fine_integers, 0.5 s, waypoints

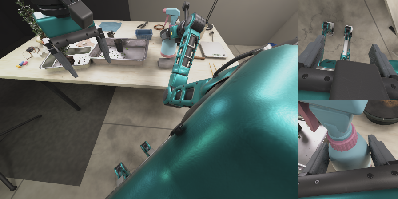R 501 -544 173, 79 -30 -53, -36 -93 0, 78. L 403 -76 255, 0 0 -100, 0 -100 0, 94. Camera 95 -46 442, 43 -36 -83, -64 -77 0
50136,-54389,17255,25620,-4726,14175,7774,40289,-7566,25525,-31410,-7,23,9400

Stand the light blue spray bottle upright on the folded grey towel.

48077,-52712,16054,25627,-4718,14175,6798,40262,-7572,25560,-31416,-8,3,9400
